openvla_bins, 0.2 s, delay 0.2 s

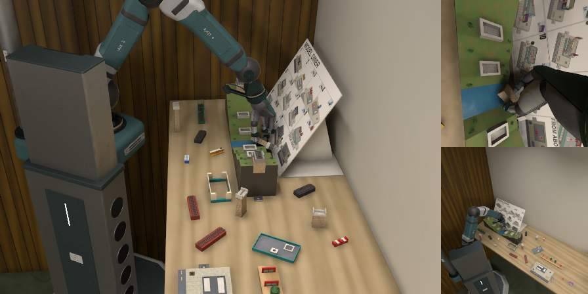R 127 -25 1594, -11 99 13, 71 -2 70, 15, tips 15 25 125, 15 67 126, 7 44 74. Base. Camera 867, 1 -84 -54

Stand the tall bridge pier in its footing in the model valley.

127 116 119 128 130 127 0 128 130 128 128 127 128 128 128 127 128 128 128
